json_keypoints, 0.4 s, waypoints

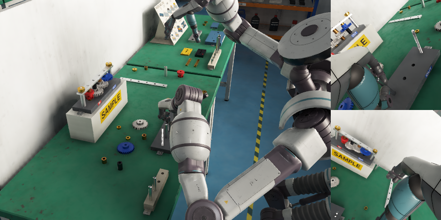R 684 -118 371, 0 0 -100, 100 0 0, 119, tips 21 -13 152, 30 130 154, 6 130 155. L 660 125 60, 9 -5 -100, -89 45 -10, 0, tips 24 -42 133, 28 -67 136, 9 -56 79. Base. Camera 265 1194 877, 30 -78 -55, -93 -36 0
{"right": {"points": [683.6, -117.8, 490.9, 614.1, -117.8, 370.9, 753.1, -117.8, 370.9], "thumb": [21.3, -13.5, 151.9], "index": [30.0, 129.6, 153.6], "middle": [5.7, 130.2, 154.5]}, "left": {"points": [649.8, 130.7, 179.1, 651.1, 129.5, 58.7, 668.9, 120.5, 60.6], "thumb": [24.3, -42.1, 133.4], "index": [27.7, -67.1, 135.8], "middle": [8.7, -56.0, 78.9]}, "base": [0.0, 0.0, 0.000]}

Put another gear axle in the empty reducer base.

{"right": {"points": [683.4, -117.7, 490.8, 613.9, -117.8, 370.9, 752.9, -117.7, 370.8]}, "left": {"points": [649.7, 130.8, 173.5, 651.2, 129.4, 53.1, 668.9, 120.4, 55.1], "thumb": [25.3, -46.5, 131.8], "index": [28.7, -62.8, 133.5], "middle": [8.7, -56.1, 78.9]}, "base": [0.1, 0.2, 0.000]}
